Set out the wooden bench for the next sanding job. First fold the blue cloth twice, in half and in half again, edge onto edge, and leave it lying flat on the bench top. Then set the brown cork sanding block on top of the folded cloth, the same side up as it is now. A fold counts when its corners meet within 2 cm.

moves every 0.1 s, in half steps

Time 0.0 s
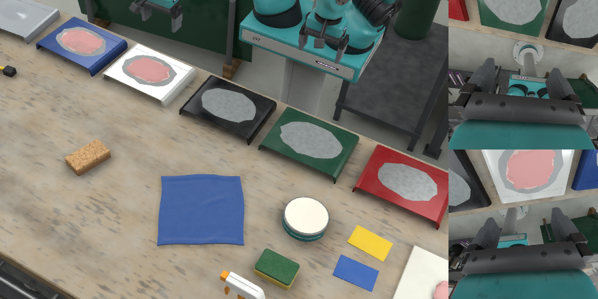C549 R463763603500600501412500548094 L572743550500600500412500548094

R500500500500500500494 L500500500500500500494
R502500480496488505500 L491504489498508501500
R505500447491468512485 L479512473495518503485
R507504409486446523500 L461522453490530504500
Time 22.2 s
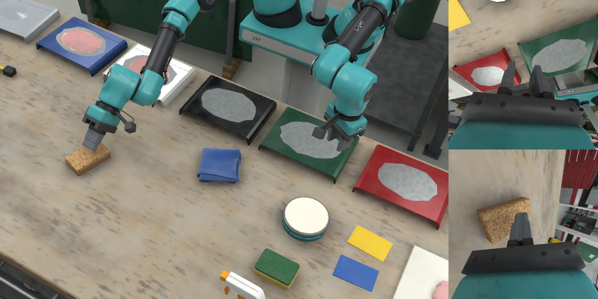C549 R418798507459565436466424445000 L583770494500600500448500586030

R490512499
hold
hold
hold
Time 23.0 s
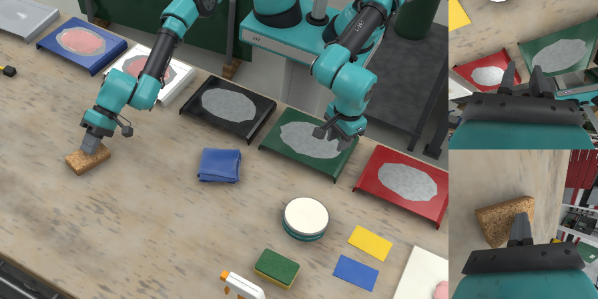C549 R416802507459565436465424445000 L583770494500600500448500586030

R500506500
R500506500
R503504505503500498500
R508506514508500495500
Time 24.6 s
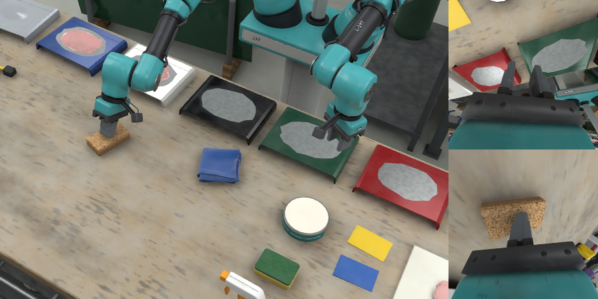C549 R428803525478591465451459423000 L583770494500600500448500586030

R500500500500512496510
R501498502497526492519
R503492501494540487500
R503488501492552484521
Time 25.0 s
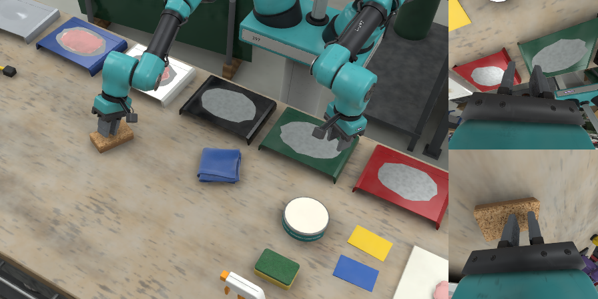C549 R428802526477592468432461438023 L583770494500600500448500586030

R501484502491556482500
R501484502489556483516
R501488502490558485500
R502496503492556484514
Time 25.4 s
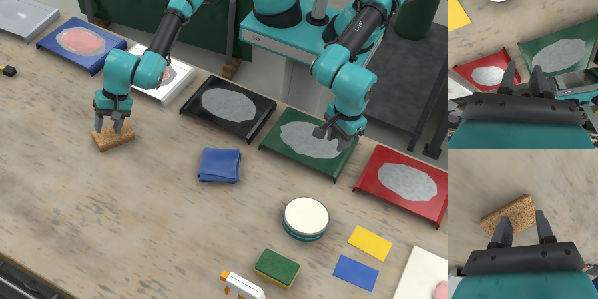C549 R428799526475593472409468475048 L583770494500600500448500586030

R502500503491556482500
R502498503491556482513
R504500502491558482500
R504502502492558484513
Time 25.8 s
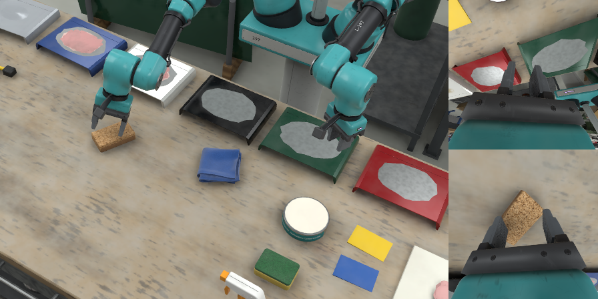C549 R429799527476594476404480518070 L583770494500600500448500586030

R504506502492556484500
R504506502491556482511
R502506503491556482500
R504508502492554484505
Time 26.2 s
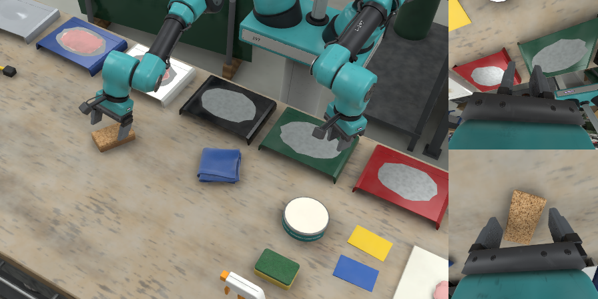C549 R430800527479596480419494558089 L583770494500600500448500586030

R504510502494544487500
R502506503496532490500
R501504502497518495500
hold
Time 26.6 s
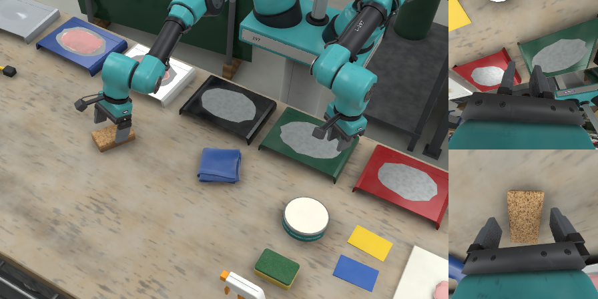C549 R430802528480596481432501573090 L583770494500600500448500586030

R500500500
hold
R500500500500500500500
R500508500500506500500
R501516502500512500500
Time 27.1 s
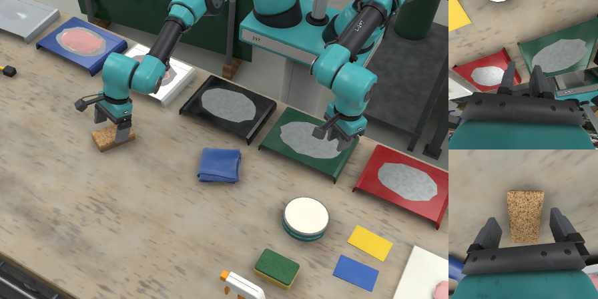C549 R430802528480596481433501574090 L583770494500600500448500586030

R503526501500518500500
R504530502502522499500
R503528501502520499500
R501520502501516502500
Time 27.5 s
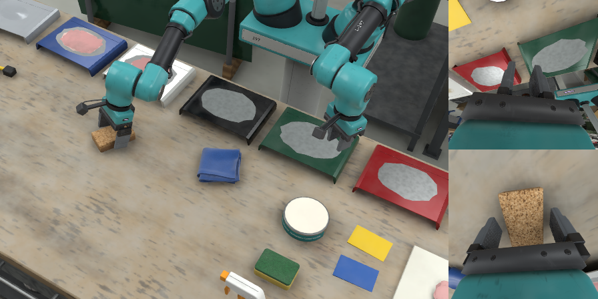C549 R431808528478596485444500583090 L583770494500600500448500586030

R501512502
hold
hold
R500498500500500500496
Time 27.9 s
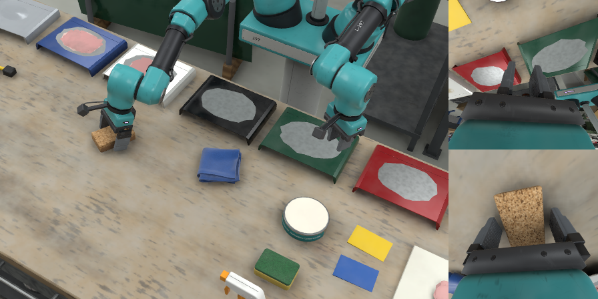C549 R431810528476596486448500585090 L583770494500600500448500586030

hold
R500500500500500500496
hold
R500500500500500500496
